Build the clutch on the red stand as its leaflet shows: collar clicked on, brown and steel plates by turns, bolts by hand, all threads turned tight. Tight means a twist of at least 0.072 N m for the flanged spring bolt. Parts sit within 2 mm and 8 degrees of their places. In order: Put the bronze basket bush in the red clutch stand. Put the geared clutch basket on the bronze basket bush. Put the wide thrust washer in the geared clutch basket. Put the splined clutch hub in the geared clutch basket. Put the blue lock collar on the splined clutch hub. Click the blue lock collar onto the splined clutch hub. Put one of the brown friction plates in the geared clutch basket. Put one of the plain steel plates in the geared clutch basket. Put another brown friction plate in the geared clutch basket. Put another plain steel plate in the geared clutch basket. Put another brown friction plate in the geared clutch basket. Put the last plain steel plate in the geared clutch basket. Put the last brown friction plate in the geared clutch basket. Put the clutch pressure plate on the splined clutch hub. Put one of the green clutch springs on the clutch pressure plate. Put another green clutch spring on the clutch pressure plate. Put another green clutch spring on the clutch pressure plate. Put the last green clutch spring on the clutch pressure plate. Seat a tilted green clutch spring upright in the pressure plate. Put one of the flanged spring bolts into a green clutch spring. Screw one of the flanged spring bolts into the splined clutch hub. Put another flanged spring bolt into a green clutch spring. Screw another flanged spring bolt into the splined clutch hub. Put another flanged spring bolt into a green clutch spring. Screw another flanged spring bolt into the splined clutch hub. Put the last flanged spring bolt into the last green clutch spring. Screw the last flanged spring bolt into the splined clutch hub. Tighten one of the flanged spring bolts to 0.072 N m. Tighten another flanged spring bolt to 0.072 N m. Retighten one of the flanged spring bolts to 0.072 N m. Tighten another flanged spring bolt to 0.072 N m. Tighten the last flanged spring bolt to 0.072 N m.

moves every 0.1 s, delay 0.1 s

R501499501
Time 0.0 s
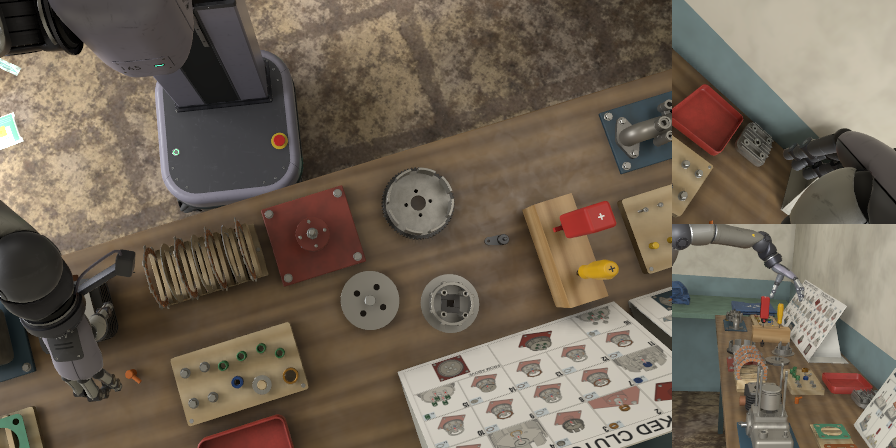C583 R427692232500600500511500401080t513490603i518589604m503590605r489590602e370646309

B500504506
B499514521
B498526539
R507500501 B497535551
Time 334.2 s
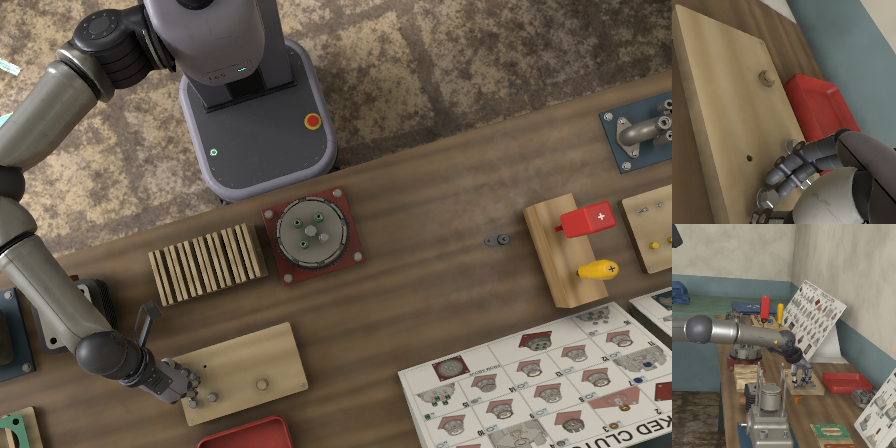C583 R431770214500600501574500432017t513525605i520554606m505554606r492534555e372715289

Rt500505500i500493500m500494500
Rt500505500i500493500m500494500
Rt499500500i499494500
Rt500499500i499493499m500492499
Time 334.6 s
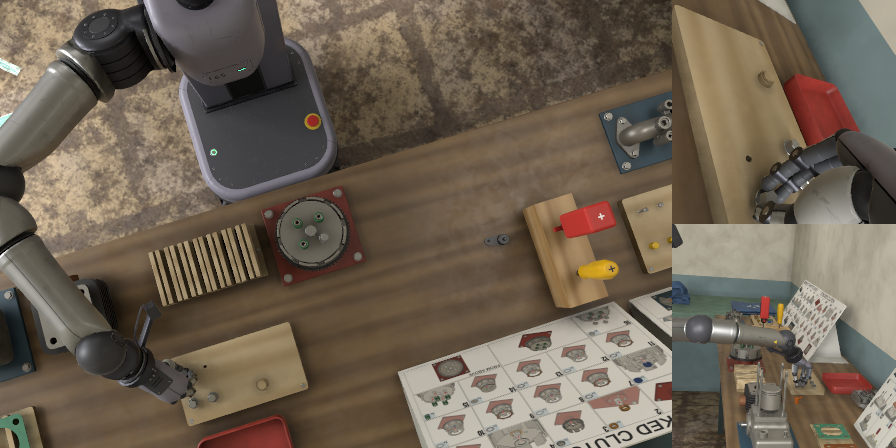C583 R432770214500600500574500432007t513528605i521548606m505549607r492534555e372715289

Rt500506498i499497498m500496497
Rt501510497i499497498m500496497r500500498
hold
Ri499496499m500495498r500500497
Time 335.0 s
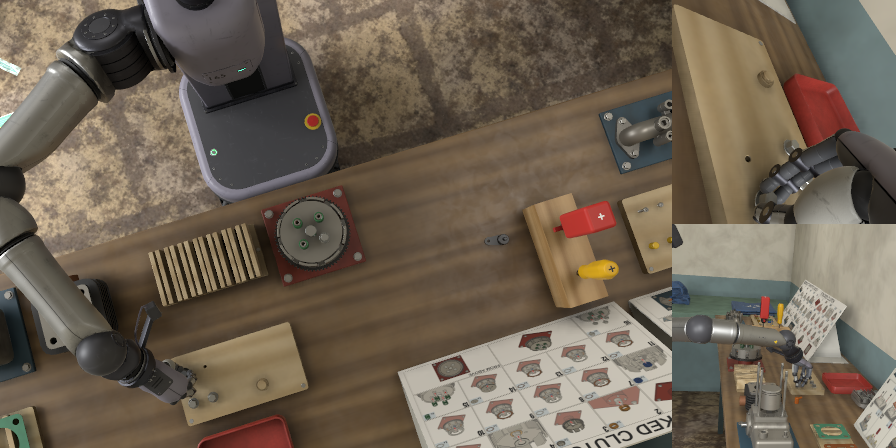C583 R432770214500600500574500432006t513529605i520546605m505549606r492534555e373715289

Rt500506499i499496499
Rt500506499r500500498
Rt500507499r500501498
Rt501508498i499495499
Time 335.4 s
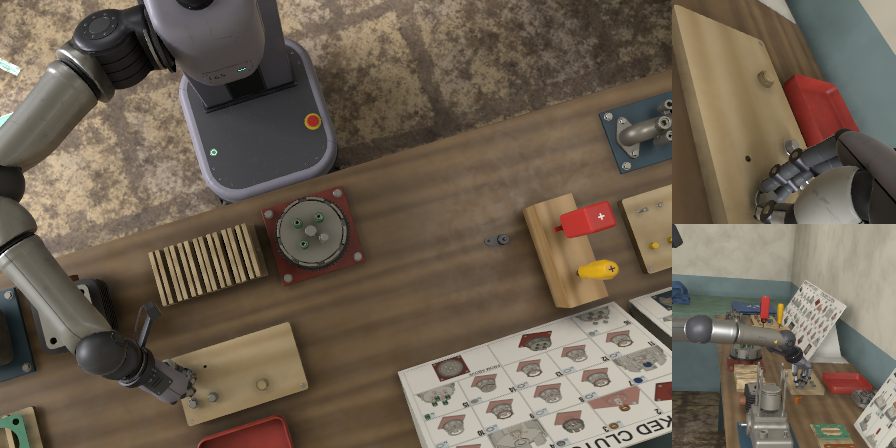C583 R432770214500600500574500432006t512529605i520546606m506549607r492534552e372715289

R501496501r500501498
R501489501
R505480505499497500500t501507498i499496498
R512470514499493500500t501506498
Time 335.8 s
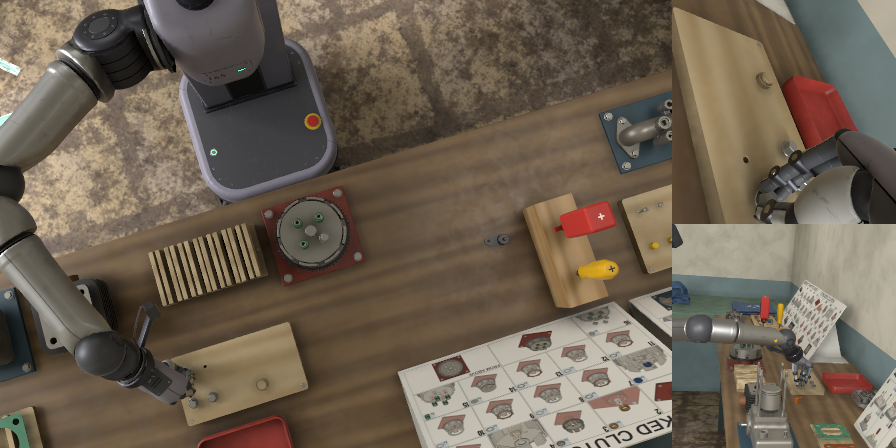C583 R432768214500600500574500432005t512529605i521546606m506549607r492535550e373715289

R522467523500488500500r500500501
R529468531500483500500
R534474535500480500500
R536480537500478500500
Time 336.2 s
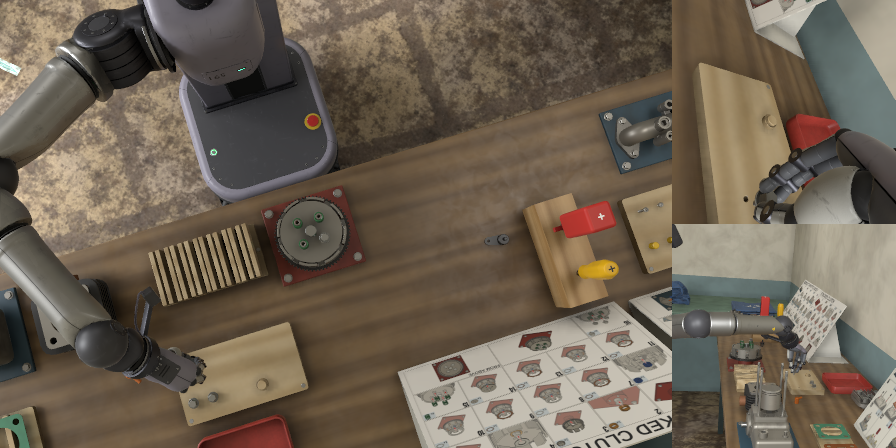C583 R439758222500600500583500444006t512529605i520545605m506549607r492535551e372711291

R537486538500478501500e505498497
R537491538500478500500
R537495538501478500500
R537495538501478500500
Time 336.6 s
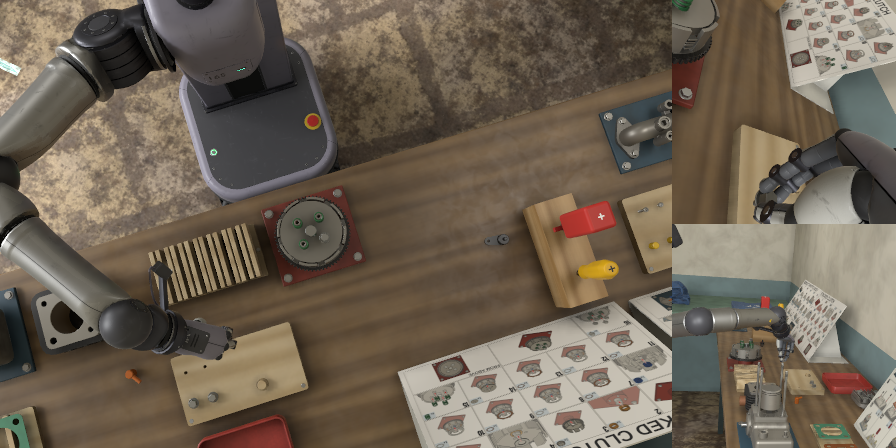C583 R451753235500600499595500468006t512529605i520545605m506549607r492535551e373709290

R537495538500478500500
R537493538500478500500
R537492538500478500500
R537490538500478500500
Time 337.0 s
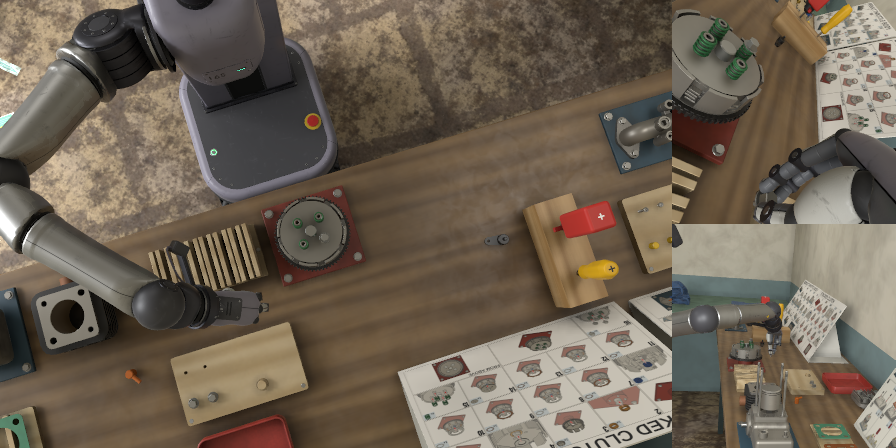C583 R463752248500600500600500494006t512529605i520545605m506549607r492535551e378708288

R537489538500478500500e522497491
R537488538500478500500e524498491
R536488538501479500500
R536488538501479500500
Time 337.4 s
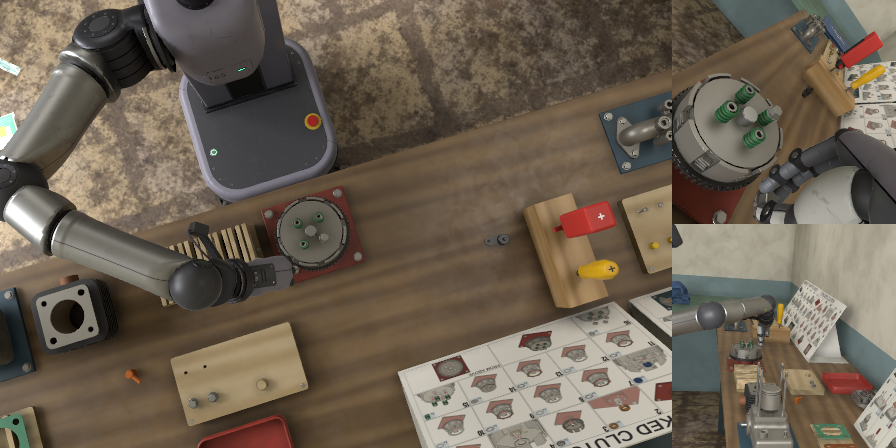C583 R476748261500600499598501520006t512529605i520545605m506549607r492535551e386706285

R530490531500471500500
R519494519500457500500
R509497508500444500500
R503499503501437500500e554518488
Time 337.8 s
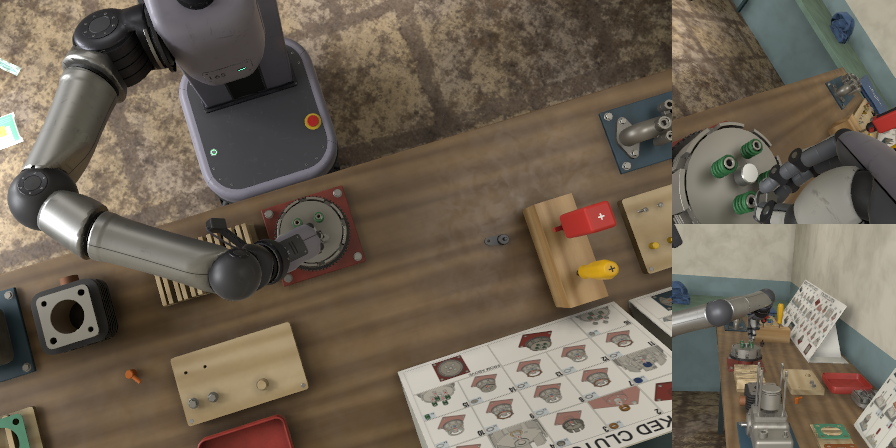C583 R484745270499600499583501556006t512529605i520545605m506549607r492535551e397706282

R501499501501435500500t501508498
R501500501500435500500m499494497r500500499
R501500502500446500500
R500499502500467500500
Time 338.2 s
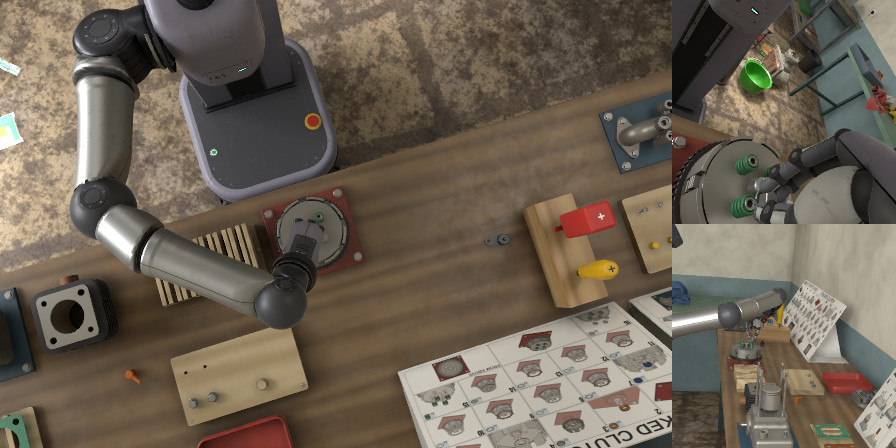C583 R485745270500600500521500598005t513529605i520545605m505549607r492535550e416711280

hold
Rt500507498m500495498
hold
Rr500500501
